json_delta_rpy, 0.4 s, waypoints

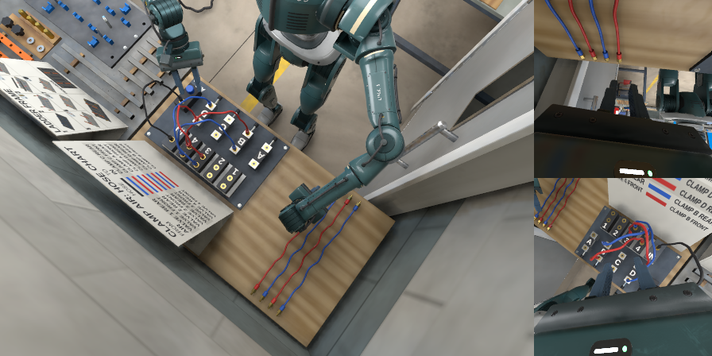R 431 -78 304, 34 39 -86, 74 -68 -2, 38. L 408 392 121, -64 10 -76, -18 -98 2, 21. Base. Camera 640 366 1208, -15 -12 -98, -62 79 0

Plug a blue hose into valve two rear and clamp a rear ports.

{"right": {"position": {"x": 18.9, "y": 8.8, "z": 12.1}, "rotation": {"roll": 4.0, "pitch": -4.6, "yaw": 10.1}, "grip": 0.38}, "left": {"position": {"x": -54.9, "y": 58.3, "z": -62.7}, "rotation": {"roll": 3.0, "pitch": 10.4, "yaw": 10.0}, "grip": 0.23}, "base": {"forward": 0.1, "left": 0.1, "turn_left": 0.0}}
